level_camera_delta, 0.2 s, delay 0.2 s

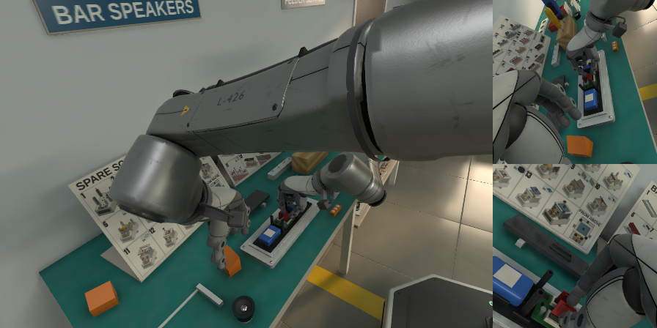R 66 502 591, -19 97 15, -75 -24 62, 1, tips 16 38 134, 17 64 135, 7 47 80, -11 43 72. L -64 347 333, 0 100 0, -30 0 -95, 66, tips 12 -10 134, 26 -92 135, 7 -92 135, -11 -44 71. Base. Camera 565, -5 49 87, 99 11 0

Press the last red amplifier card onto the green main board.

R502499497500500500499t500500500i500500501m500500500r500500500 L500500500500500500501t500500500i500500500m500500500r500500500 B500500500
